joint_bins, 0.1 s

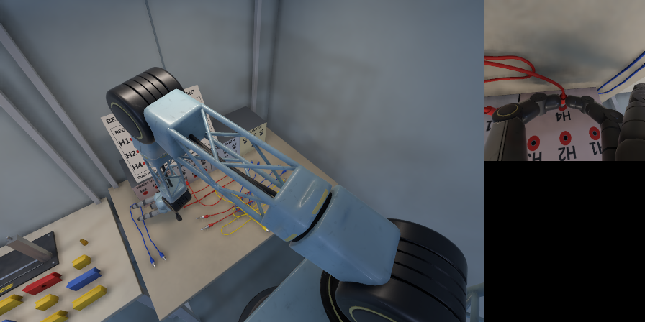R joints -15 74 -3 100 2 -33 -72, 812 149 40, 64 9 -77, 4 99 16, 5, tips 0 -17 159, 30 123 159, 0 11 161, -30 126 155. Torso joints 815. Camera 142 217 952, 51 -42 -75, -64 -77 0

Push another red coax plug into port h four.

129 128 128 127 127 129 128 0 128 128 128 128 128 128 128 128 128 128 128 128 128
